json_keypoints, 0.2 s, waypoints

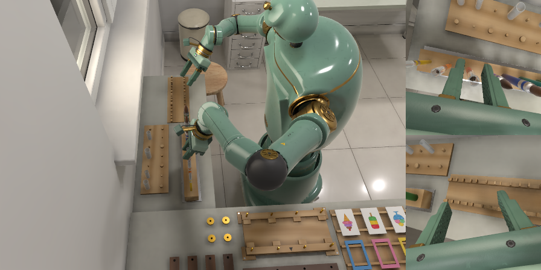R 480 -183 876, 57 34 -75, 34 -92 -16, 66. L 496 201 896, 42 0 -91, 0 -100 0, 25. Base. Camera 483 788 1809, -4 -58 -81, -100 7 0
{"right": {"points": [411.8, -224.7, 966.1, 465.2, -143.4, 883.6, 494.9, -223.4, 869.4]}, "left": {"points": [445.4, 200.6, 1005.1, 496.4, 178.6, 896.4, 496.2, 223.8, 896.5]}, "base": [0.0, 0.0, 0.000]}

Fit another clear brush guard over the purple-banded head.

{"right": {"points": [412.4, -224.9, 965.8, 465.8, -143.7, 883.2, 495.4, -223.7, 869.0]}, "left": {"points": [485.0, 200.2, 1005.2, 536.5, 178.1, 896.8, 536.3, 223.3, 896.9]}, "base": [0.0, 0.1, 0.000]}
